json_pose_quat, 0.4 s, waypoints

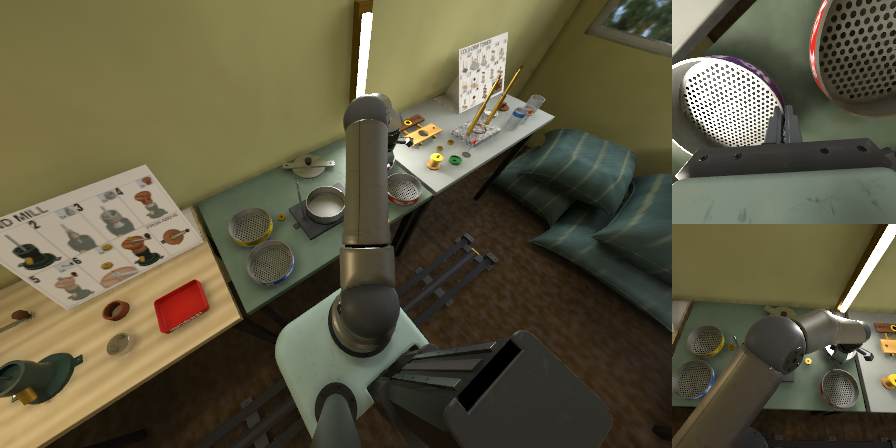R 481 -467 35, 0 0 -100, -87 50 0, 2. Camera -10 110 731, 45 -31 -84, -57 -82 0
{"arm": {"position": [0.481, -0.467, 0.035], "rotation": [0.001, -0.500, 0.866, -0.001], "gripper": 0.002}}

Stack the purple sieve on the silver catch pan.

{"arm": {"position": [0.477, -0.453, 0.085], "rotation": [0.000, -0.515, 0.857, 0.001], "gripper": 0.000}}
